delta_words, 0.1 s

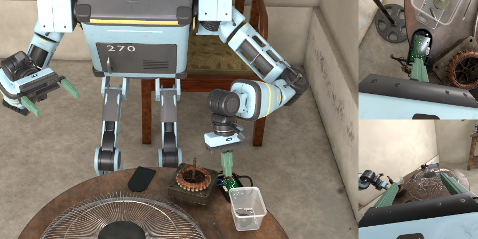R -307 867 1256, 66 7 -75, -75 4 -66, 110. L 168 1087 1240, 11 95 -30, -94 0 -35, 0. Camera 1135, 2 59 81, 100 -3 0

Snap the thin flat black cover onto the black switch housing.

R right 0 L left 5 up 2 near 8 tipaway 9 tipleft 3
